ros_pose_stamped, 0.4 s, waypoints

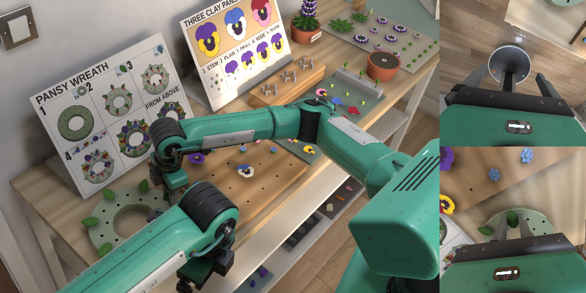R 606 -200 66, 0 0 -100, -90 44 0, 25. L 359 22 232, -1 0 -100, 0 -100 0, 110. Base. Camera 144 382 1019, 34 -60 -72, -85 -53 4
right_pose: {position: {x: 0.6065, y: -0.2005, z: 0.0665}, orientation: {x: -0.527, y: 0.850, z: -0.001, w: 0.001}}
right_gripper: {position: 0.0251}
left_pose: {position: {x: 0.3588, y: 0.0217, z: 0.2317}, orientation: {x: -1.000, y: 0.000, z: 0.004, w: 0.001}}
left_gripper: {position: 0.1100}
base: {forward: 0.0000, left: 0.0000, turn_left: 0.000}

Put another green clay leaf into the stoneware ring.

right_pose: {position: {x: 0.6063, y: -0.2010, z: 0.0638}, orientation: {x: -0.529, y: 0.849, z: 0.003, w: 0.003}}
right_gripper: {position: 0.0001}
left_pose: {position: {x: 0.3589, y: 0.0219, z: 0.2317}, orientation: {x: -1.000, y: 0.000, z: 0.004, w: 0.001}}
base: {forward: 0.0000, left: 0.0001, turn_left: 0.000}
